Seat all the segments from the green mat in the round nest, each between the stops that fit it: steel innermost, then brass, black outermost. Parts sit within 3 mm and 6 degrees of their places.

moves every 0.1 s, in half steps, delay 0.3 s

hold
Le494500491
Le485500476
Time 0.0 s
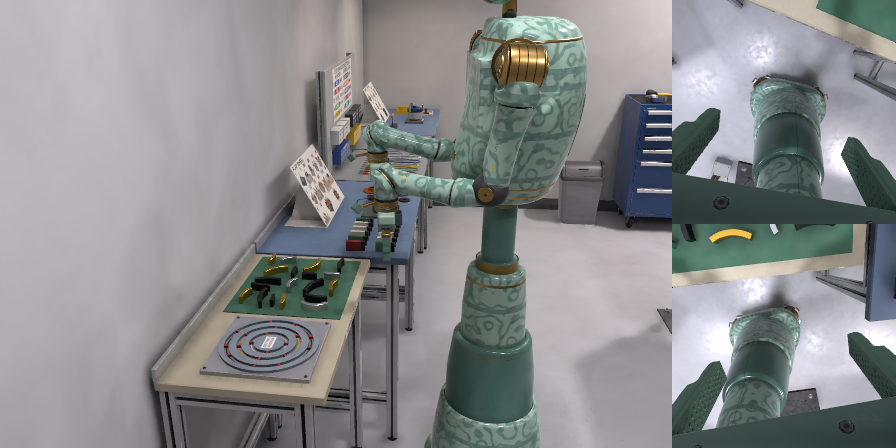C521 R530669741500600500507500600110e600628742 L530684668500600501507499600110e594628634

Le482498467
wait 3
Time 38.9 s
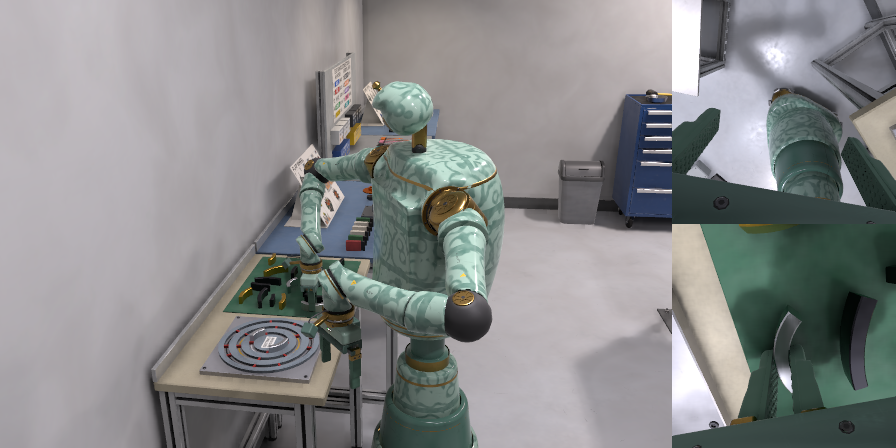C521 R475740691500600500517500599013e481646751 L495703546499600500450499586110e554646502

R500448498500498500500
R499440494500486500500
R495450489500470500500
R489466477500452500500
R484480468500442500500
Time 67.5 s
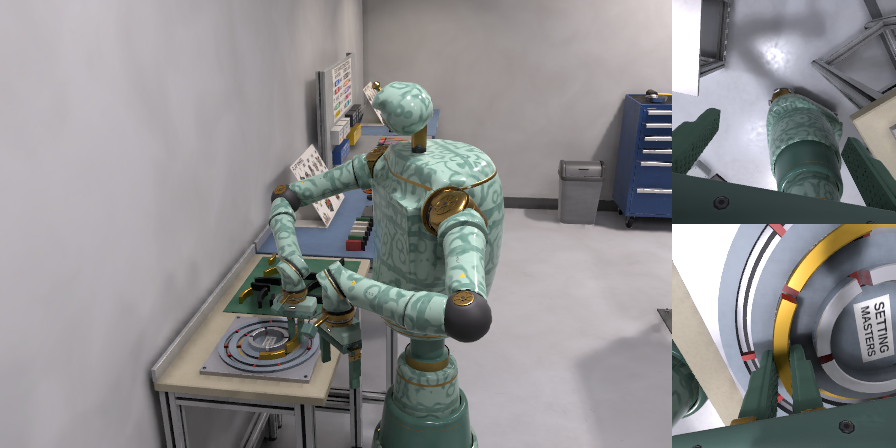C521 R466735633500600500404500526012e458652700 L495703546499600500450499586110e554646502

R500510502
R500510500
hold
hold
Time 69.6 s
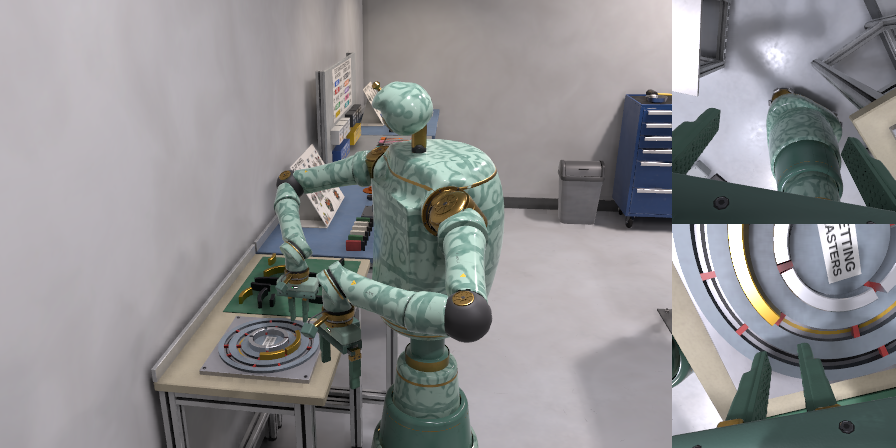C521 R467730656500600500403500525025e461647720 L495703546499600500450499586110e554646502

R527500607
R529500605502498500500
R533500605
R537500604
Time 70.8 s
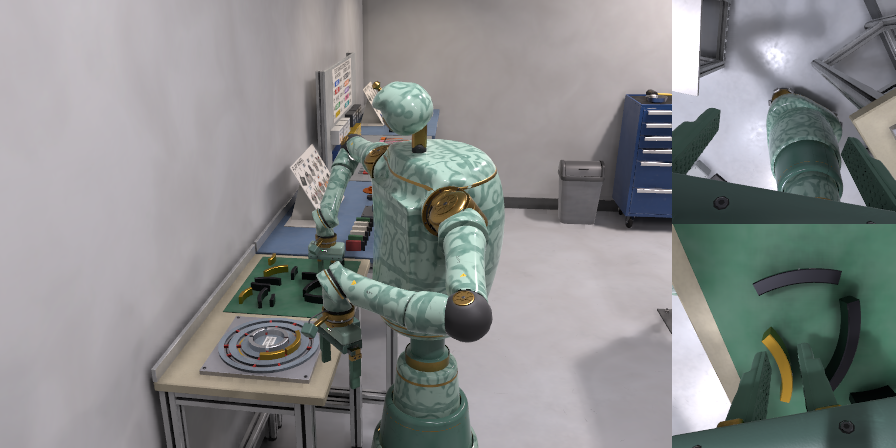C521 R487730720500600500402500522025e512631770 L495703546499600500450499586110e554646502

hold
hold
hold
R498520500500498500500
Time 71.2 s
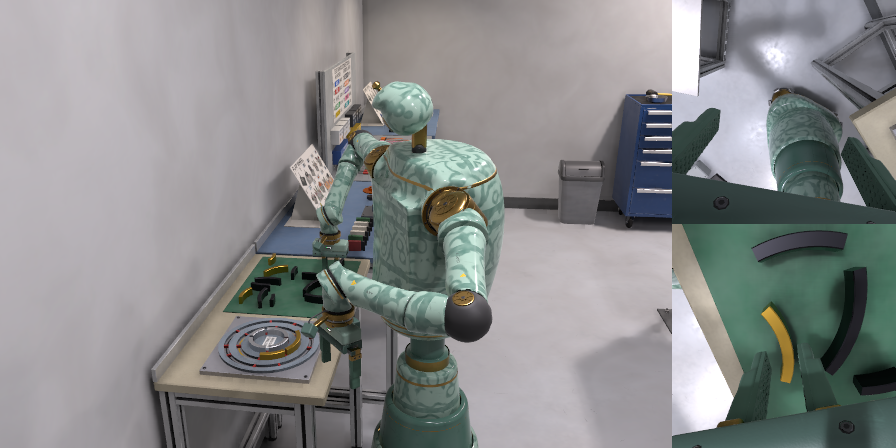C521 R490730725500600500402500522025e518628772 L495703546499600500450499586110e554646502

R496540502500496500500
R498546502
R500538502500498500500
R500526500
R502514500
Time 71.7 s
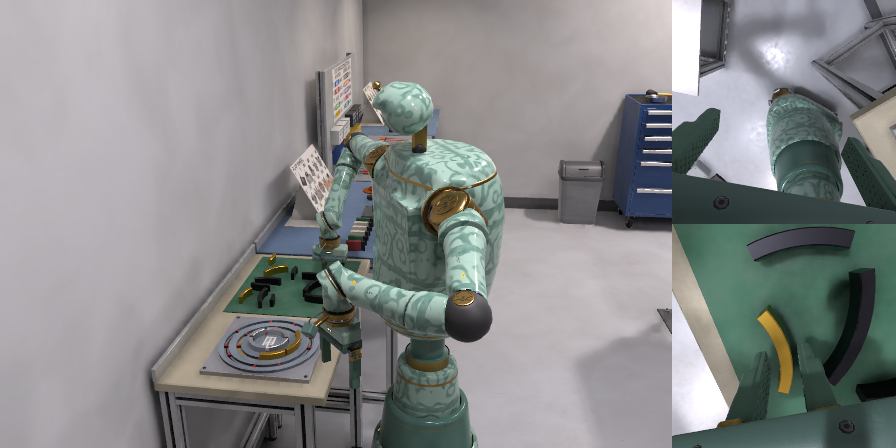C521 R489736725500600500402500520025e515630771 L495703546499600500450499586110e554646502

hold
R500500500
hold
R500500500500500500475
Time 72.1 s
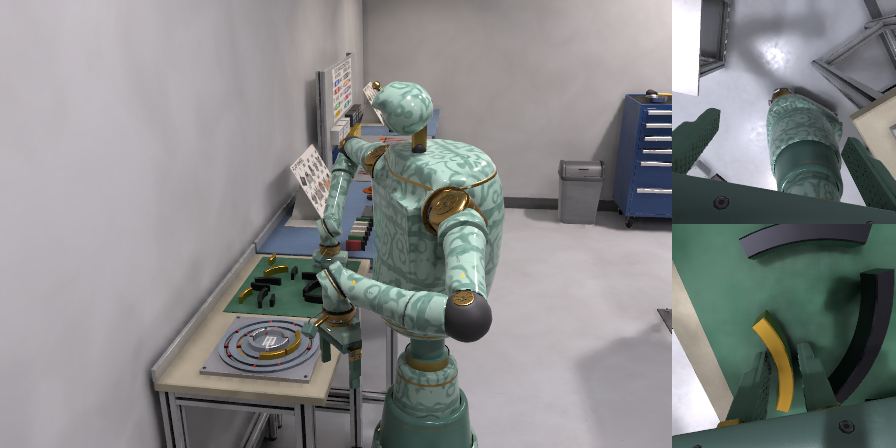C521 R489741725500600500402500520025e510632770 L495703546499600500450499586110e554646502

hold
hold
hold
R500484500
R500458500
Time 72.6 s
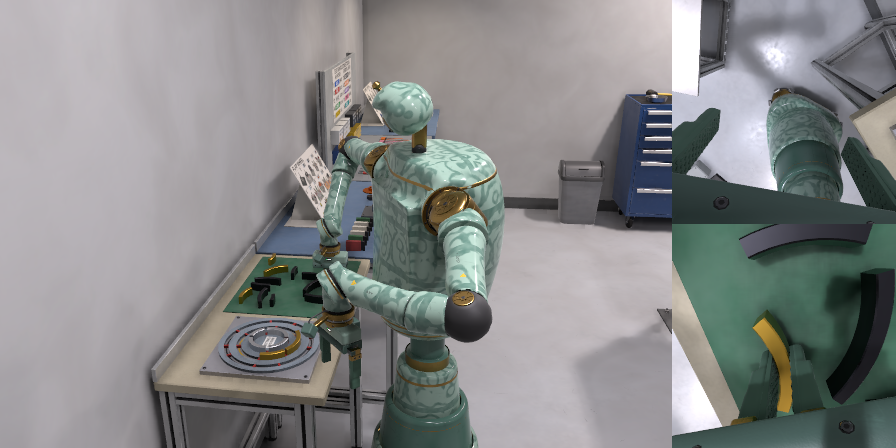C521 R489741725500600500402500520012e510632770 L495703546499600500450499586110e554646502

R495442493500504500500
R487444479500512500500
R471458461500520500500
R452474441500528500500
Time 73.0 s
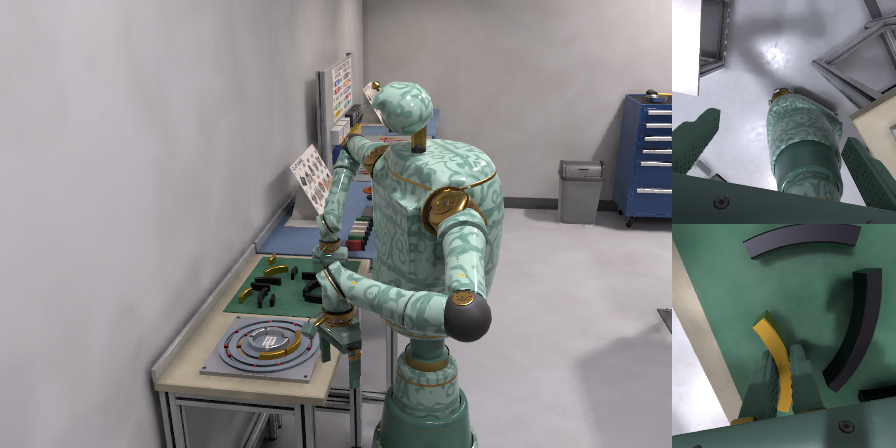C521 R489734724500600500402500521012e515629771 L495703546499600500450499586110e553646503

R440486425500532500500
R433494416500532500500
R431496412500532500500
R430498410498532500500e400526440
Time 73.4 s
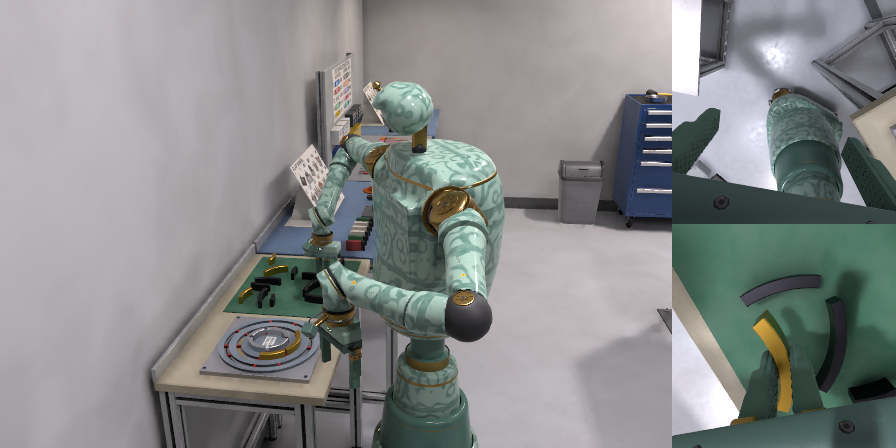C521 R482728715500600500407500536012e510631770 L495703546499600500450499586110e554646502

R430498410498532500500
R431496412500532500500
R433496412500532500500
R433496412498532502500
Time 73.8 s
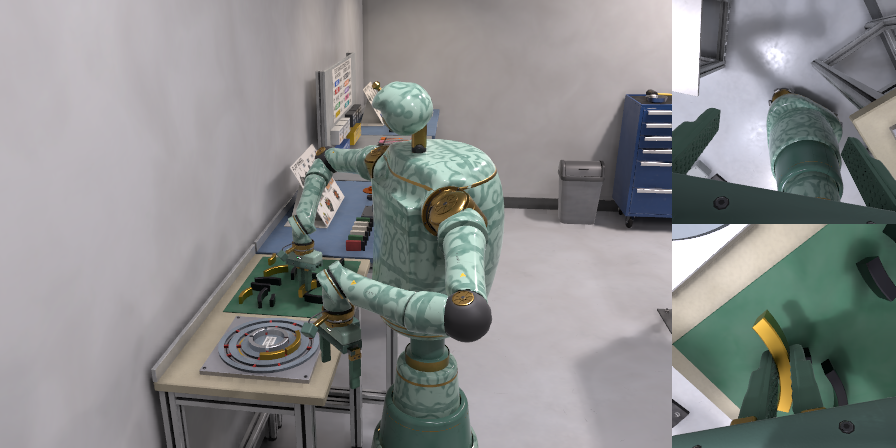C521 R466728695500600500419500559012e485639756 L495703546499600500450500586110e553646503

R431498412498532502500
R431498412498534502500
R435496417500534500500
R445496426500532500500
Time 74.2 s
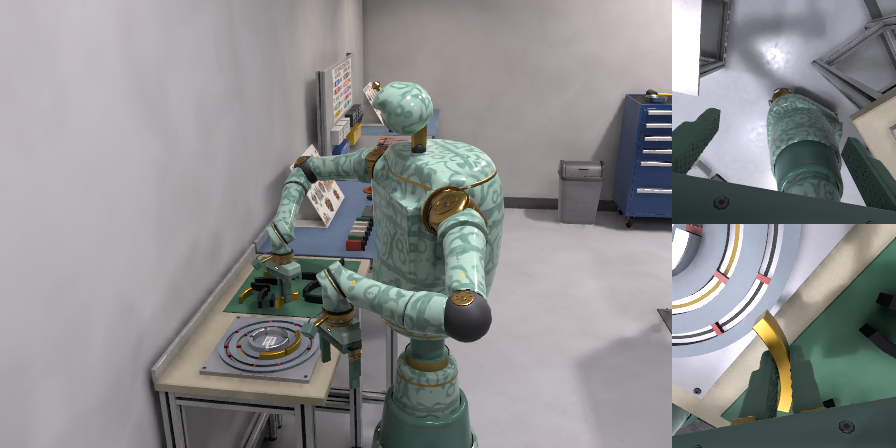C521 R453728678500600500433500574012e473642744 L495703546499600500450500586110e553646503

R457502445498528502500
R471512463498520502500
R484524482498512502500
R493534495500506502500
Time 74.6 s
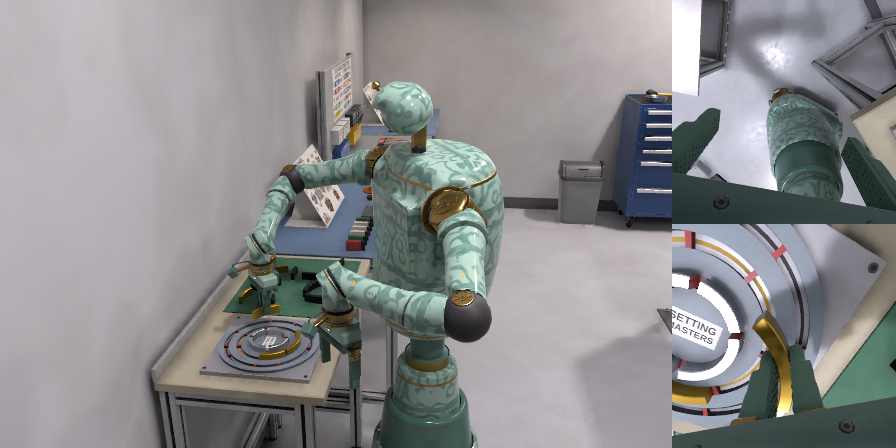C521 R440728661501600500453500588012e462644726 L495703546499600500450500586110e553646503

R500532502
R502516502
hold
hold
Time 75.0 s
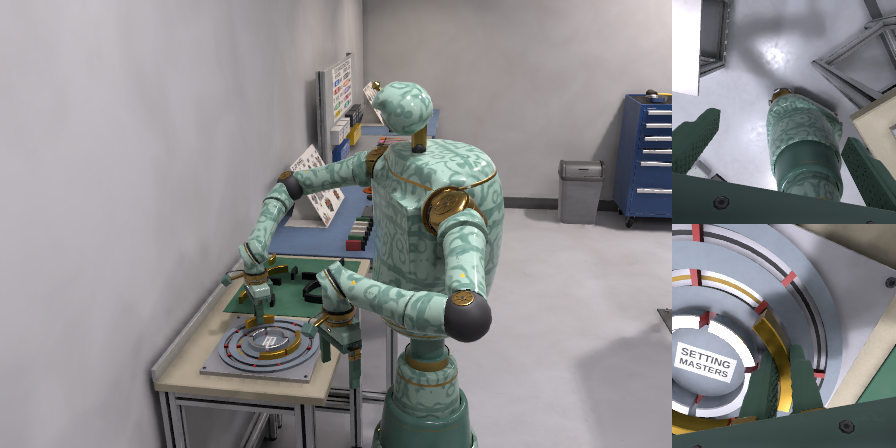C521 R437734658500600500461500592012e461649719 L495703546499600500450499586110e554646502

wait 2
R500500502
R500504502
R500508502
R500510500
R500512500
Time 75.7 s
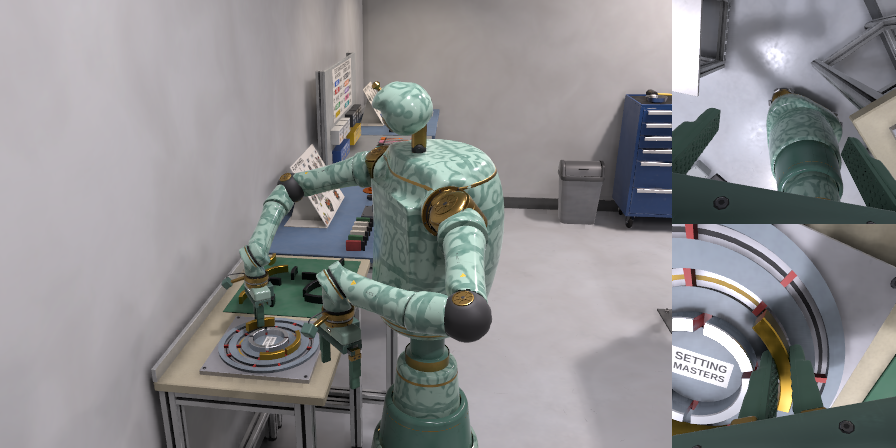C521 R437735658500600500460500592012e461649719 L495703546499600500450499586110e554646502

R500512500
hold
R502500502
hold
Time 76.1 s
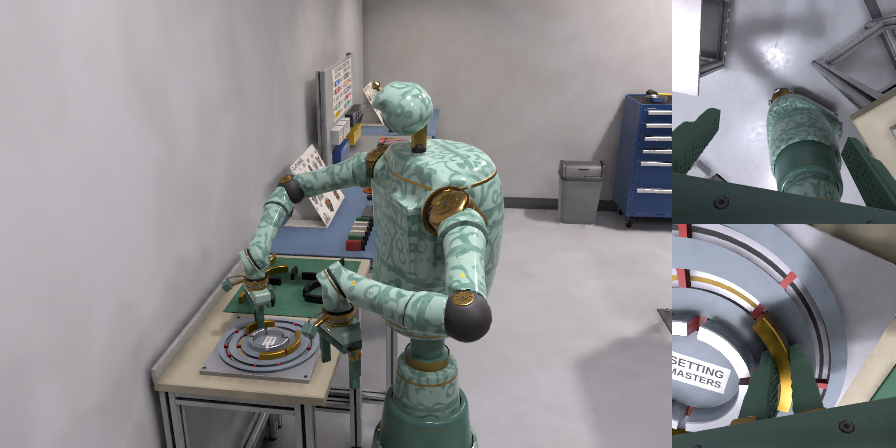C521 R437737658500600500460500592012e461650719 L495703546499600500450499586110e554646502

hold
hold
hold
R500500500500500498513
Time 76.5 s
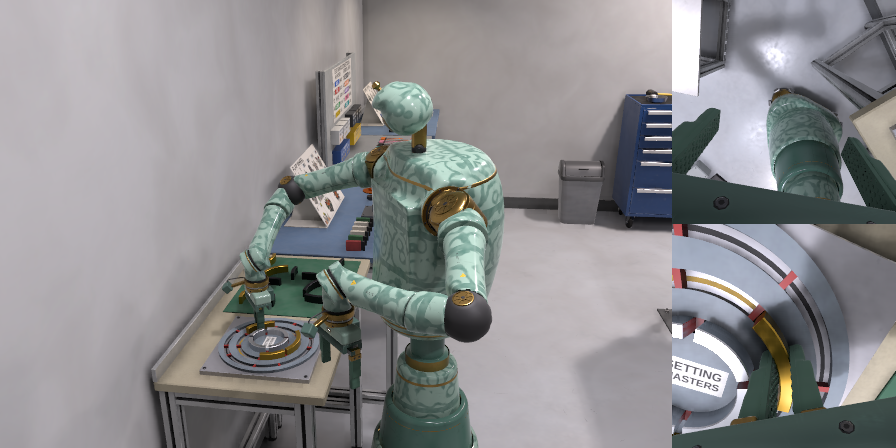C521 R437738658500600500460500592012e461651718 L495703546499600500450499586110e554646502

hold
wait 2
R500488500
R500468500
R501458510
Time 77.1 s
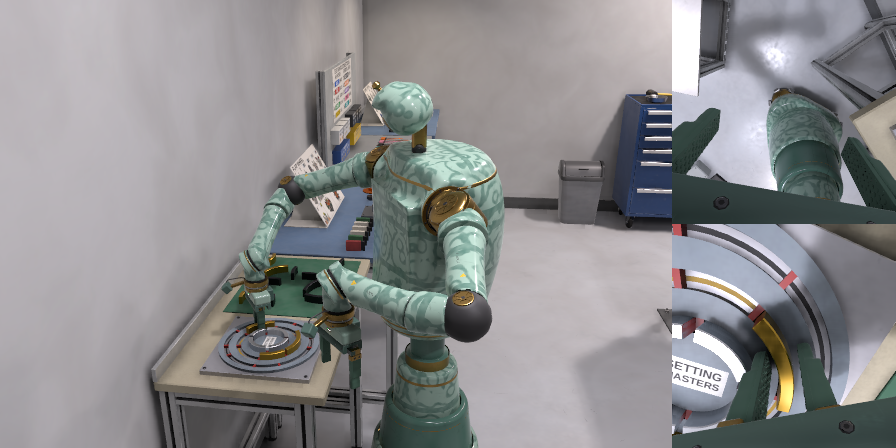C521 R437738658501600500460500592025e461651718 L495703546499600500450499586110e554646502

R501464524500498500500
R502476546e511476543
R503486572500498500500e519478556
R503494592500498500500
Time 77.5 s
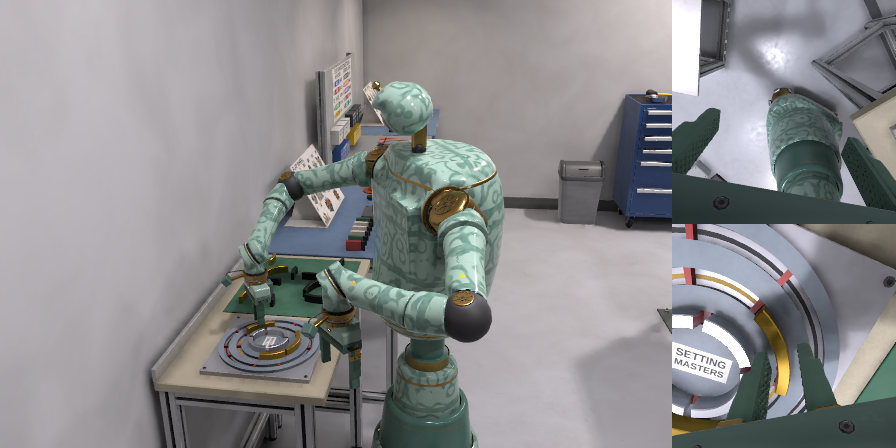C521 R437732659500600500460500592025e461648720 L495703546499600500450499586110e554646503

R503498604500496500500
R501500609
R503500608502498500500
R503500608502496500500
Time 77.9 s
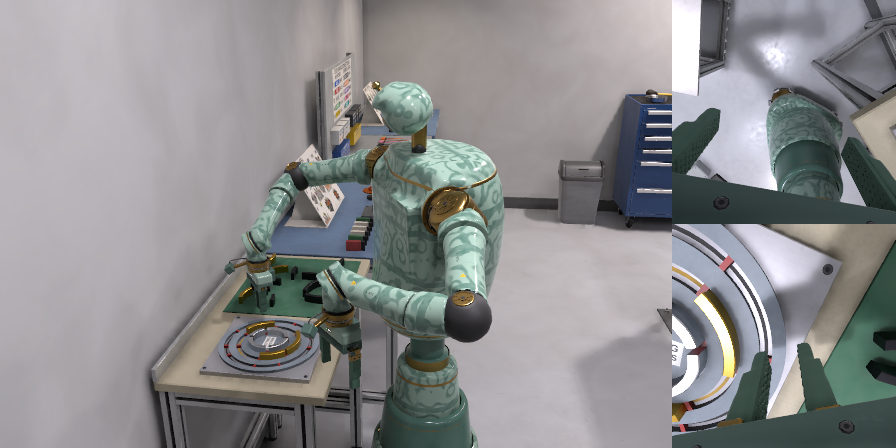C521 R437730675500600500458500591025e465644732 L495703546499600500450499586110e554646503

R501500609
R502500611500498500500
R504500610500498500500
R504498610500498500500
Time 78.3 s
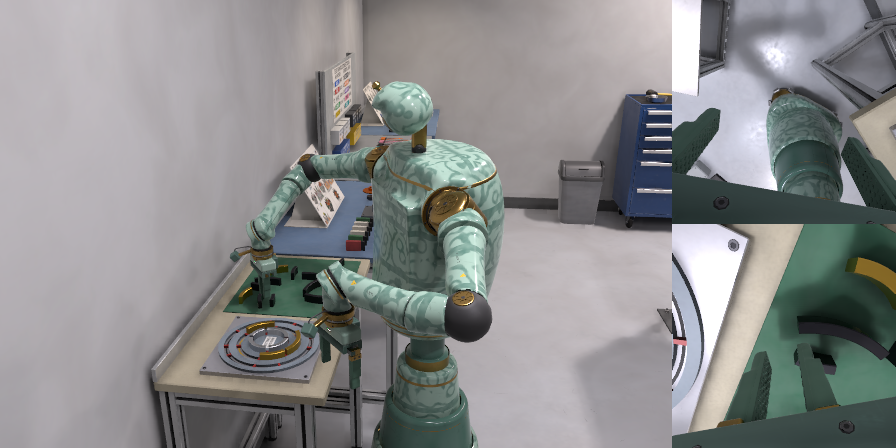C521 R438730698500600500456500590025e476641747 L495703546499600500450499586110e554646502

R501498609500496500500
R501500609
R501500609502498500500
R504500610502498500500
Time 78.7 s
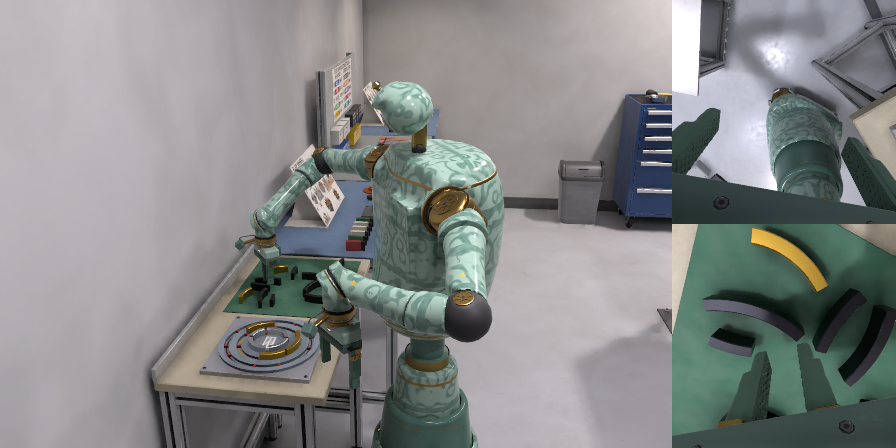C521 R438730724500600500454500589025e489638760 L495703546499600500450499586110e554646502

R504498610500498500500
R503498602500496500500
R501500589
R500502568
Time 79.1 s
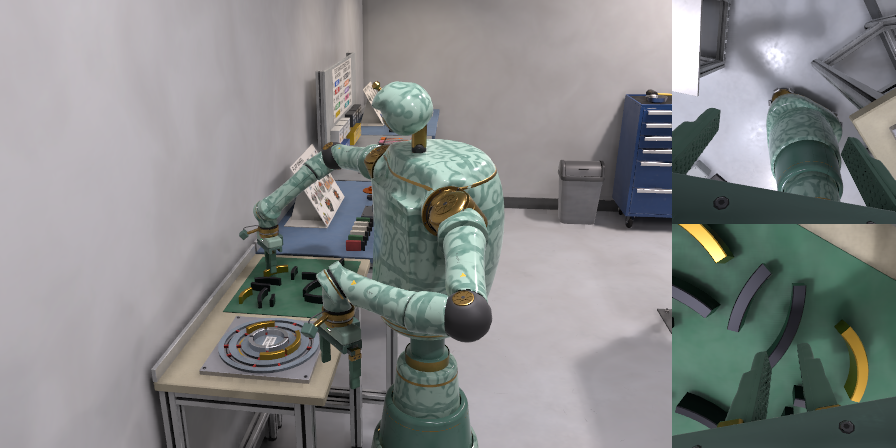C521 R438730747500600500453500588025e497635764 L495703546499600500450499586110e554646502

R502500546502498502500
R501500526
hold
R500500502500500500500
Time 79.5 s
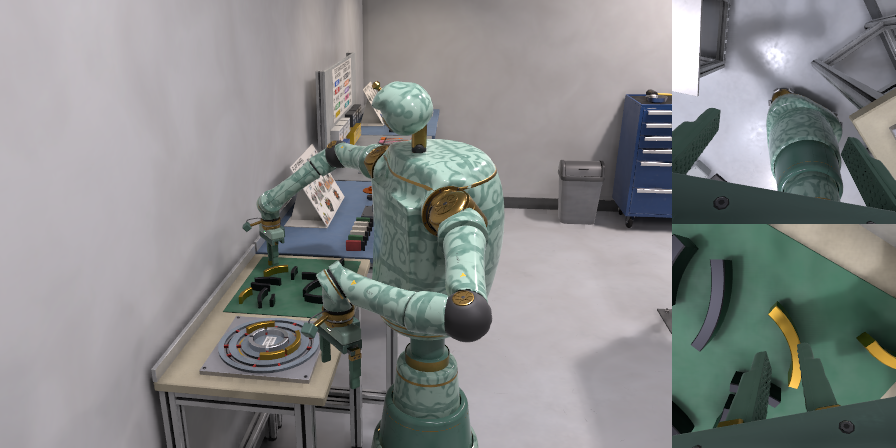C521 R438730761500600500451500587025e499635765 L495703546499600500450499586110e554646502

hold
hold
R500520500500498500500
R502540498500496500500
R502546498
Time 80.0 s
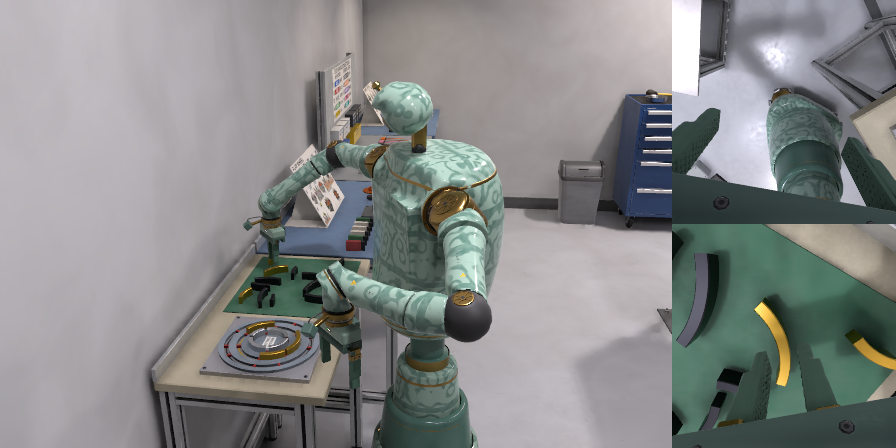C521 R439730763500600500450500587025e499635765 L495703546499600500450499586110e554646502

R500538500e480512488
R500524500
R500512500
hold
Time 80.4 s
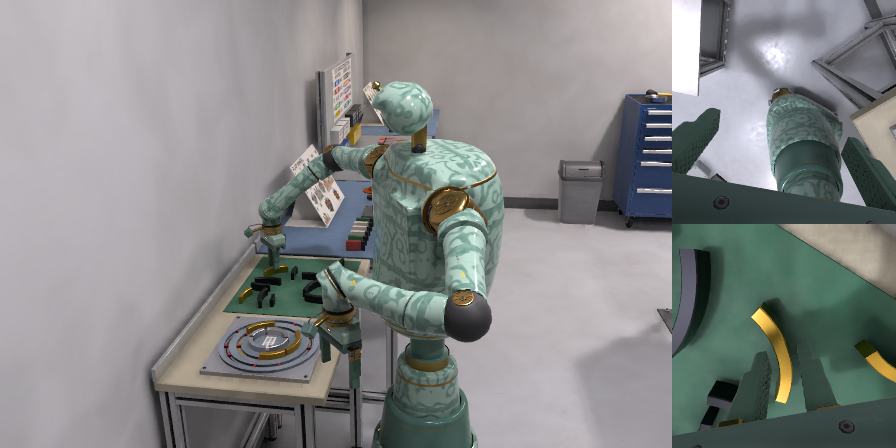C521 R439738763500600500449500586025e496638764 L495703546499600500450499586110e554646502

hold
hold
R500500500500500500475
hold
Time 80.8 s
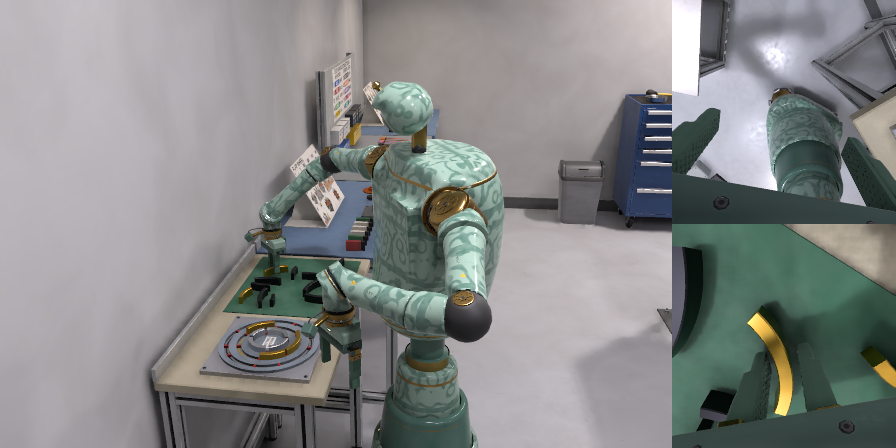C521 R439740763500600500449500586025e494639762 L495703546499600500450499586110e554646502

hold
hold
R500484500
R500458500
R501442492500496500500
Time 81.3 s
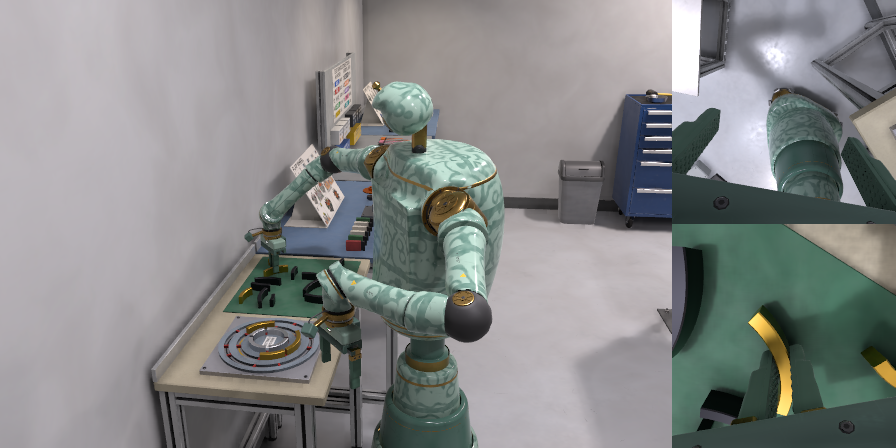C521 R439741763500600500449500586012e494639762 L495703546499600500450499586110e554646502

R501442478500486500500
R498456452500476500500
R495474428500468500500
R493486408500464500500
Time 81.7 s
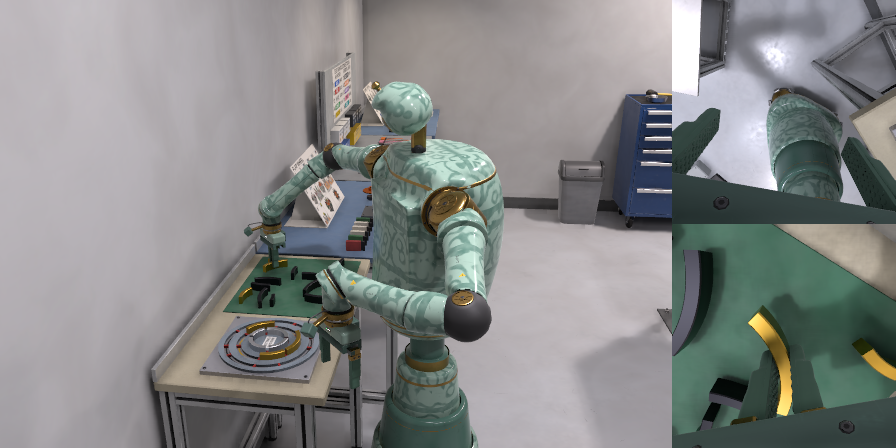C521 R439734763500600500448500585012e497636764 L495703546499600500450500586110e553646503

R493494396500464498500
R492498390500464498500
R492498390498462500500
R495498392498462500500e458508473
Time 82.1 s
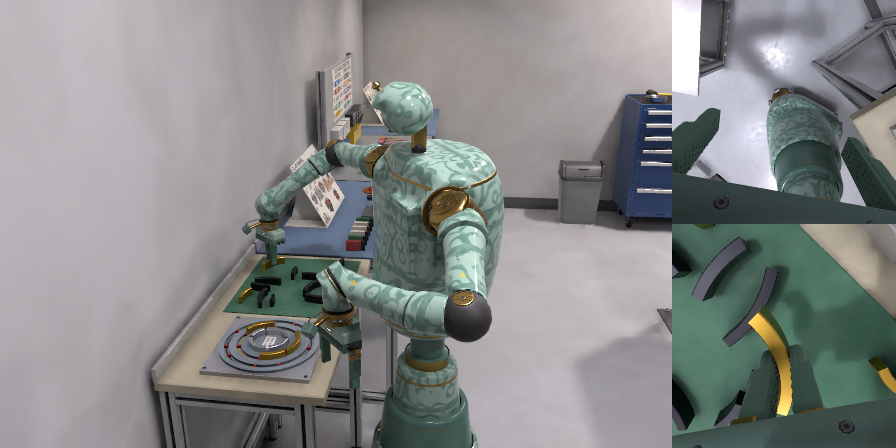C521 R438728749500600501431499572012e498634765 L495703546499600500450500586110e554646502

R495498392500462500500e451510466
R492498390500464500500e447510460
R494498390500464500500
R492496390498462500500
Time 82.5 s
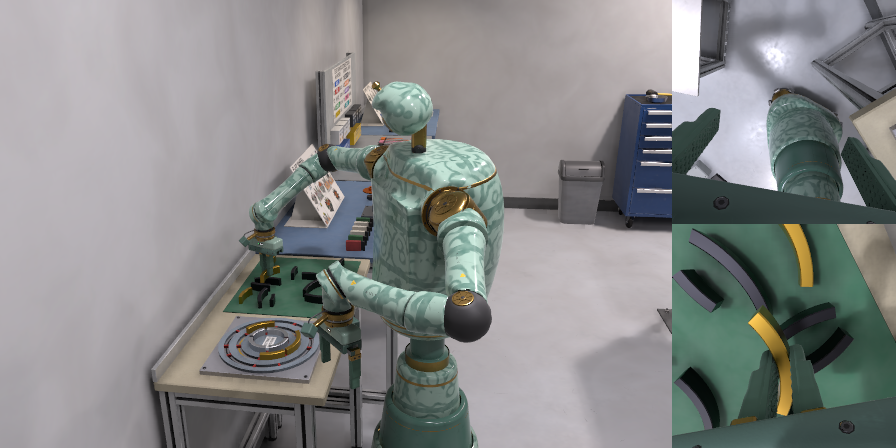C521 R436728723500600500412500548012e487637758 L495703546499600500450500586110e554645503

R495496392498462500500
R495498392500464500500
R493498392500464500500
R492498390500462500500
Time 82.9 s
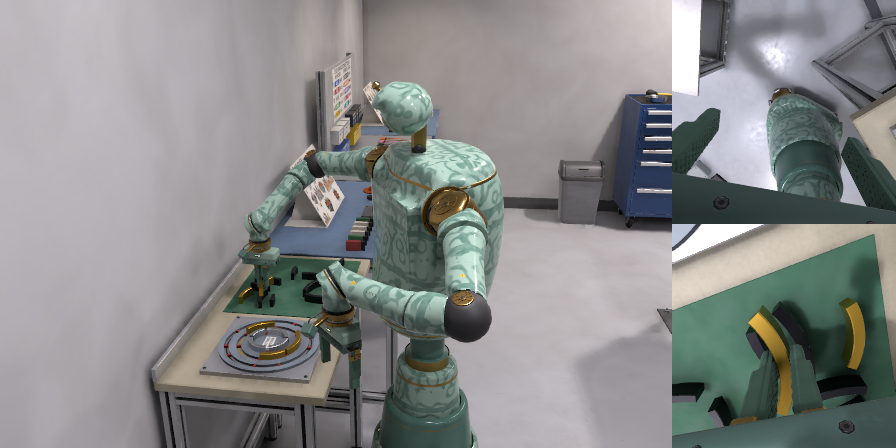C521 R435728703500600500403500526012e479640751 L495703546499600500450499586110e553646503

R494496390498462500500
R495496392498462500500
R495496392500464500500
R493498392500464502500
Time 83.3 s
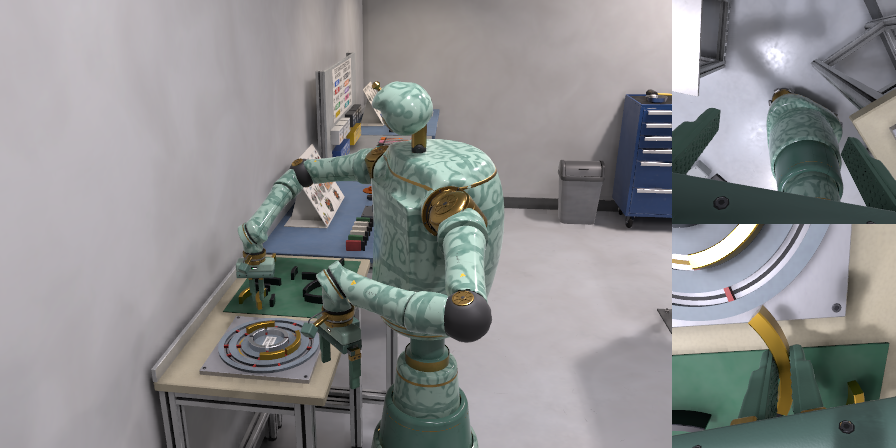C521 R433728680500600500400500499012e468643737 L495703546499600500450500586110e553646503

R492498390500464502500e472506405
R495498392500462500500
R495496392498462500500
R496498400498462502500
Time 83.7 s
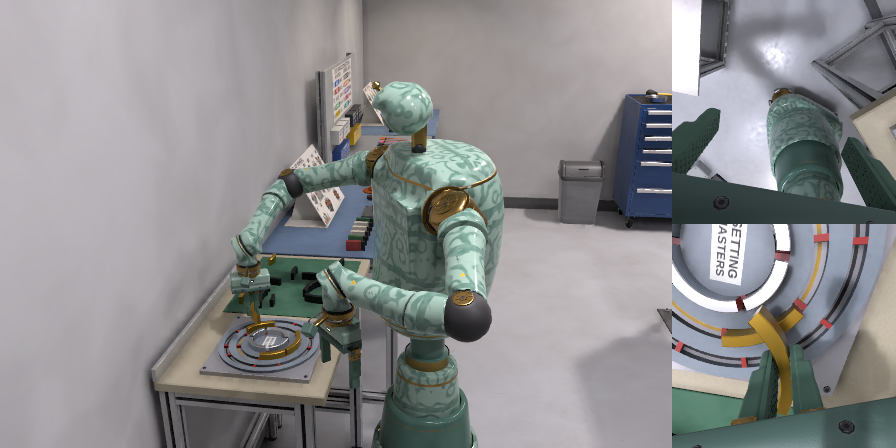C521 R432728655500600500405500469012e459647714 L495703546499600500450500586110e553645503

R495496412498464502500
R496502432500468502500
R497512456500476500500
R499524478500486500500
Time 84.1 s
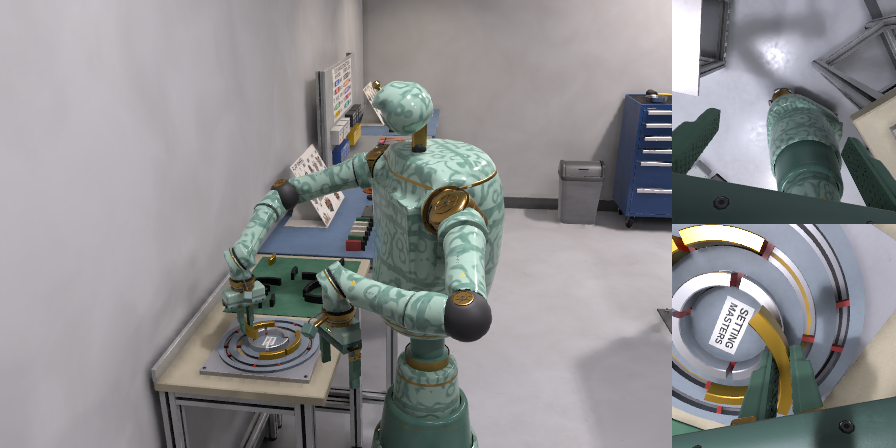C521 R431728635501600500415500447012e457649698 L495703546500600500450500586110e554645503

R499536494498494500500
R500532500498498502500
R500516502
hold
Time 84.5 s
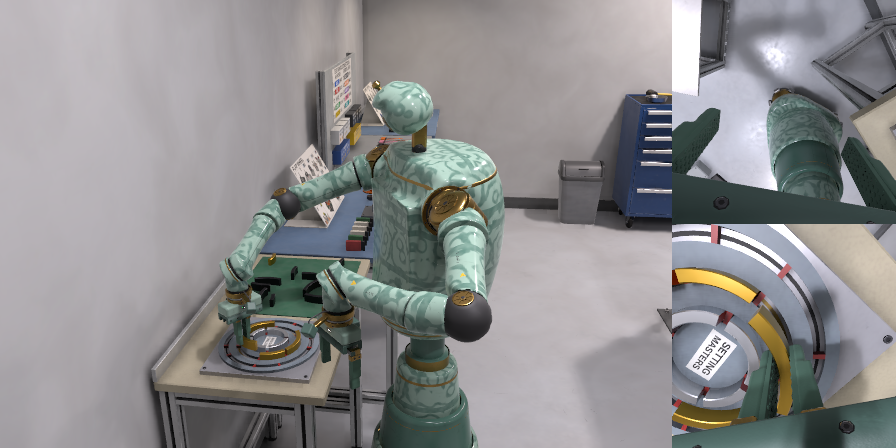C521 R430730624501600500426501432012e458652687 L495703546499600500450499586110e554645503

hold
R500500502
R500504500502502498500
R502508500
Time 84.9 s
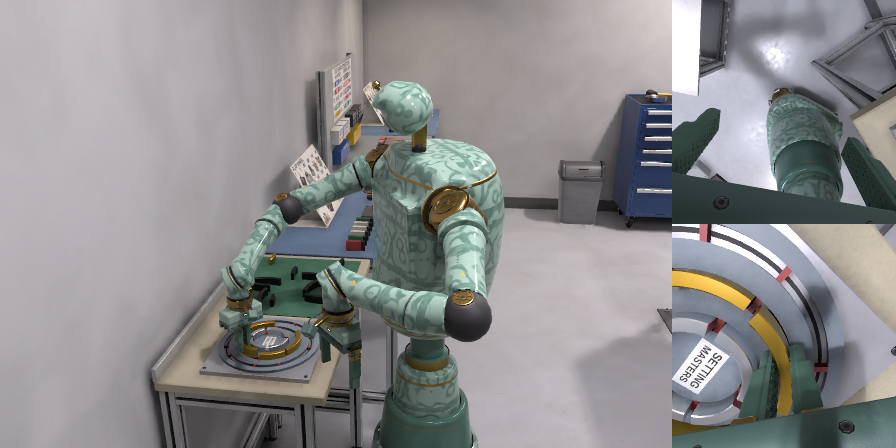C521 R430735624500600500427500432012e459655686 L495703546499600500450499586110e554645503

R502510500
R500510502
R500510500
R500506500
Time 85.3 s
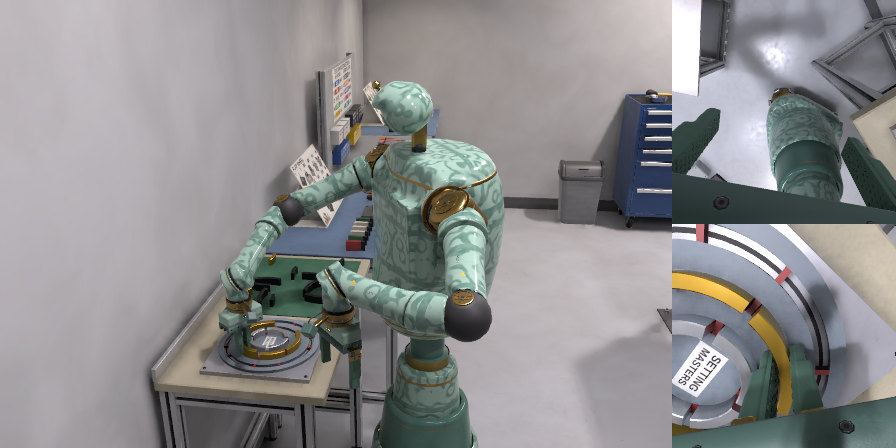C521 R430737624501600500426501432012e460656684 L495703546499600500450499586110e554645503

hold
hold
hold
R500498500
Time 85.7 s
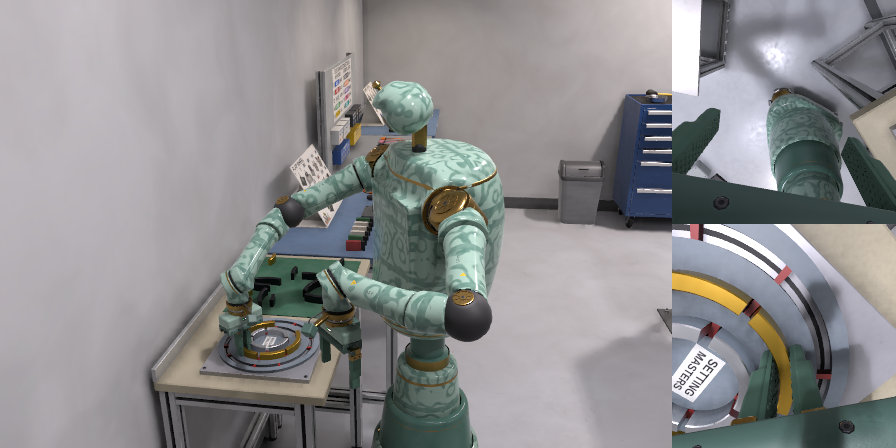C521 R430738624501600500426501432012e460656684 L495703546499600500450499586110e554645503

hold
hold
hold
R500500500500500500513
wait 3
R502492500
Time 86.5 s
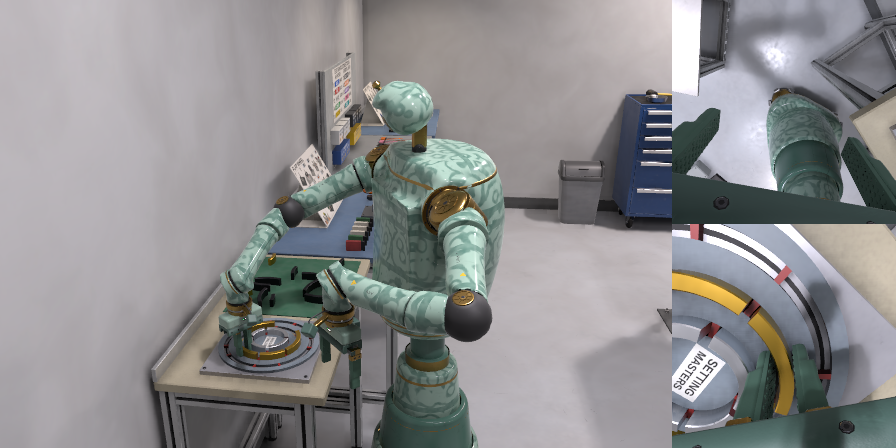C521 R430738624501600500427501432025e460656684 L495703546499600500450499586110e554645503

R502474502
R501462508498502500500
R498462520498510500500
R495472539500520500500
R490484566502526500500
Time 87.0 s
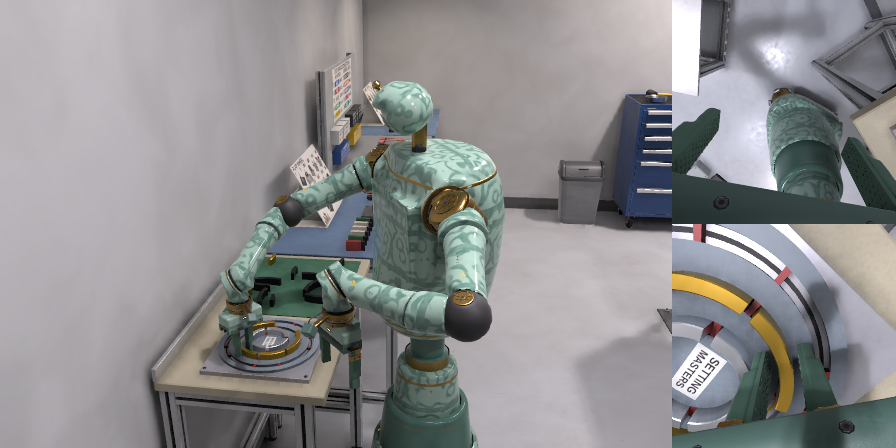C521 R430736624501600500427501432025e460655684 L495703546499600500450499586110e554645503

R489494588500532498500
R486498600500534498500
R487500606500534500500
R487500606500532500500
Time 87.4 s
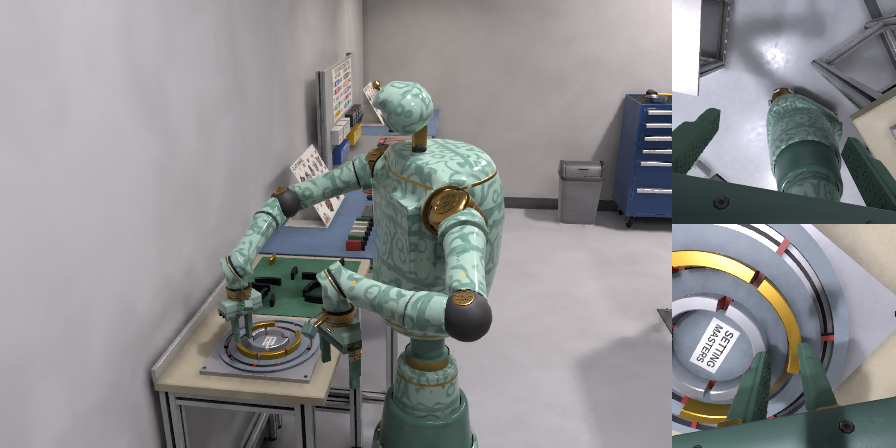C521 R429730632500600500419500442025e458652694 L495703546499600500450499586110e554645503

R487498606500532500500e516484581
R485498607500534500500e520482576
R485500607500534500500e523484572
R487500608502534498500
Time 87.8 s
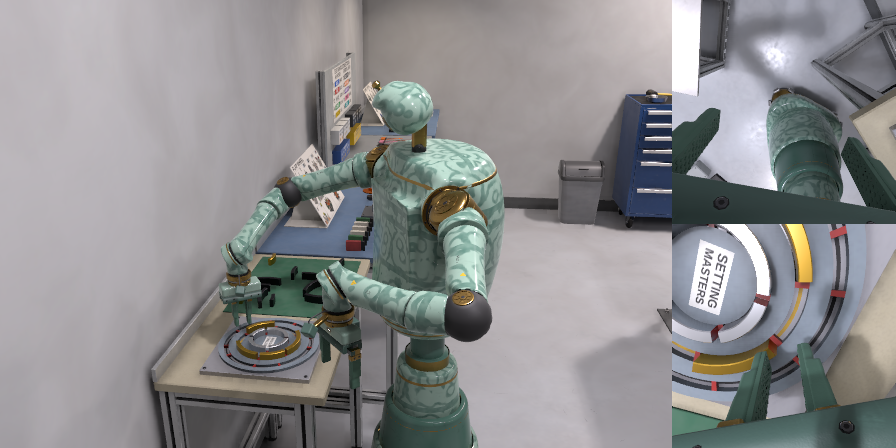C521 R426730653500600499407500463025e459650713 L495703546499600500450499586110e554645503

R487500606502534498500
R485500607500534500500
R485500607500532500500
R485498609500532500500
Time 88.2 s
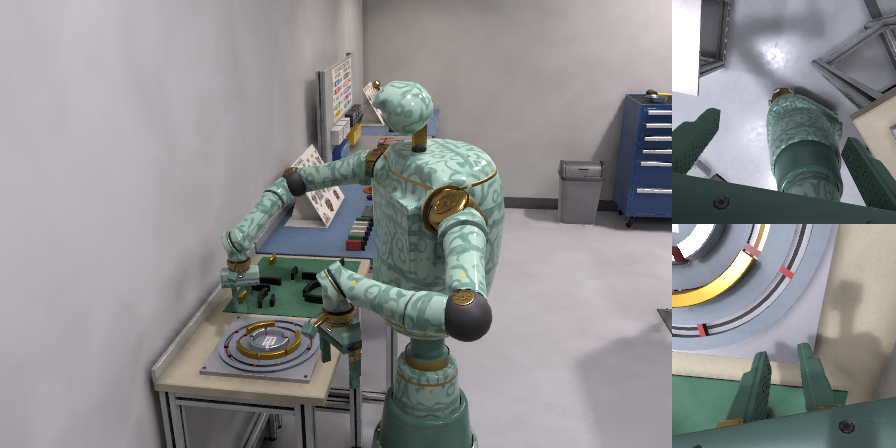C521 R423730676500600500401500487025e464646728 L495703546499600500450499586110e554645503

R487500602502534500500
R489500590502534500500
R492500569500530500500
R494500549500524500500
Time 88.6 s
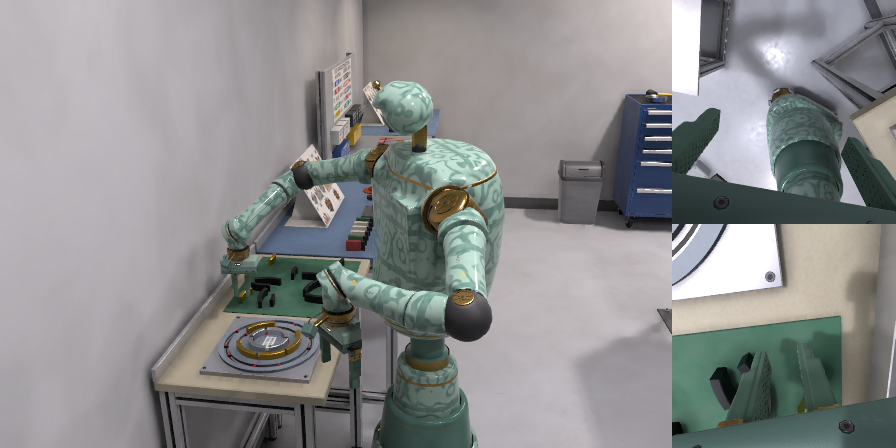C521 R419730701500600499401500515025e472644742 L495703546499600500450499586110e554645503

R496500531500516502500
hold
hold
hold
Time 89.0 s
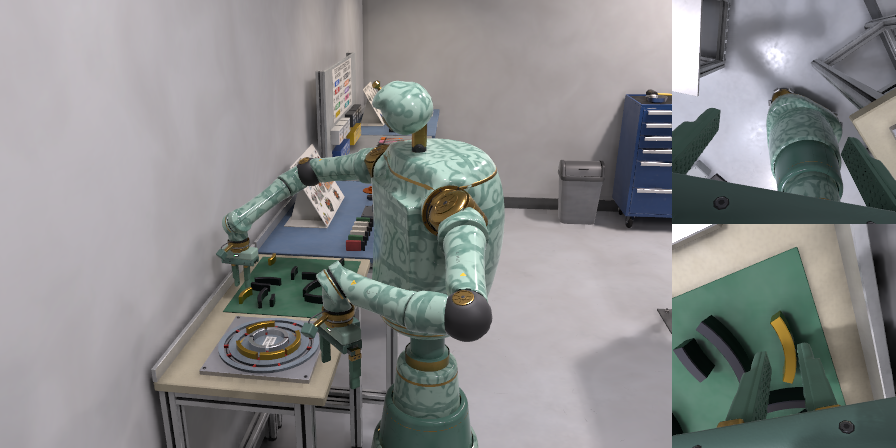C521 R417730714501600500406501533025e475644745 L495703546499600500450499586110e554645503

R502520500
R502542500500498500500
R502548500
R502538500500498500500
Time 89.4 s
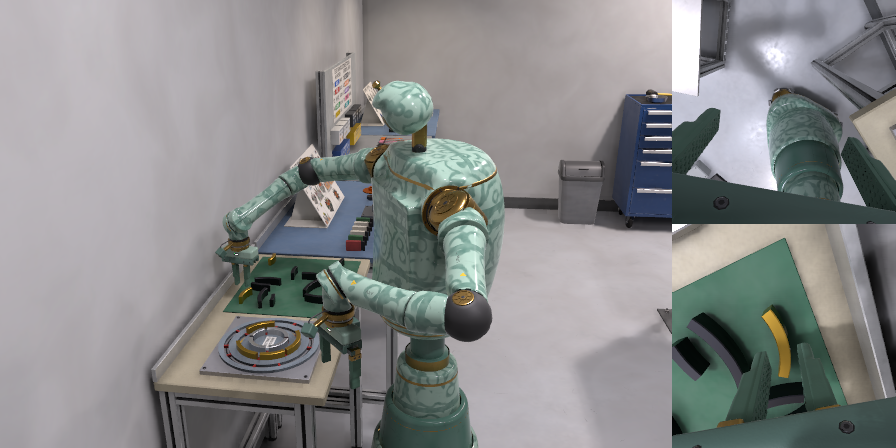C521 R417730715500600500407500536025e475644746 L495703546499600500450499586110e554645503

R502524500
R500512500500500500475
R500506500
hold
